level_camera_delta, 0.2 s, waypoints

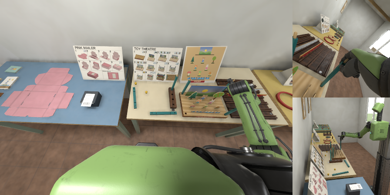R 587 543 269, 23 97 -4, 97 -23 -10, 14, tips 20 62 114, 23 84 126, 4 98 125, -9 33 67. Base. Camera 1555, 0 86 51, 100 0 0

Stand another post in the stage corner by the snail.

R500506499501500500487t503513490i499488499m500501500r500500500 B500500499
